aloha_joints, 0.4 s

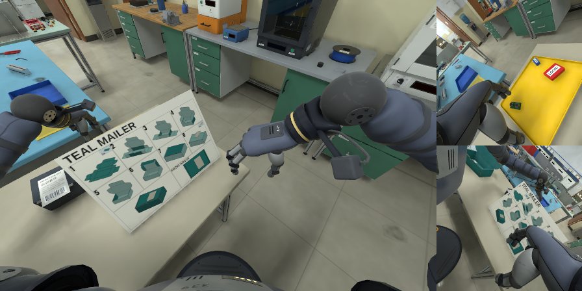R joints 75 48 -57 136 96 -76 5, 331 -70 253, 0 0 -100, 14 99 -1, 66, tips 15 6 125, 23 87 125, 7 87 125, -10 40 66, -21 39 59. L joints 19 67 -9 104 47 -77 39, 526 481 142, 0 -1 -100, -92 -39 0, 81, tips 15 2 124, 23 -95 126, 7 -95 125, -10 -40 66, -22 -39 59. Torso joints 680. Base. Head 2 50. Camera 126 4 587, 64 3 -77, 4 -100 0
[0.330, 1.161, -0.157, 1.818, 0.829, -1.344, 0.689, 0.85, 0.015, 0.002, 0.124, 0.023, -0.095, 0.126, 0.007, -0.095, 0.125, -0.010, -0.040, 0.066, -0.022, -0.039, 0.059, 1.302, 0.839, -0.995, 2.381, 1.670, -1.318, 0.083, 0.69, 0.015, 0.006, 0.125, 0.023, 0.087, 0.125, 0.007, 0.087, 0.125, -0.010, 0.040, 0.066, -0.021, 0.039, 0.059, 0.680, 0.000, 0.000, 0.000, 0.043, 0.881]

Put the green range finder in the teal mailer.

[0.574, 0.967, -0.310, 1.617, 0.474, -1.605, 1.042, 0.85, 0.015, 0.002, 0.124, 0.023, -0.095, 0.126, 0.007, -0.095, 0.125, -0.010, -0.040, 0.066, -0.021, -0.039, 0.059, 1.301, 0.839, -0.995, 2.381, 1.670, -1.318, 0.082, 0.69, 0.015, 0.006, 0.124, 0.024, 0.087, 0.126, 0.007, 0.087, 0.125, -0.010, 0.040, 0.066, -0.022, 0.039, 0.060, 0.680, 0.000, 0.000, -0.001, 0.043, 0.881]
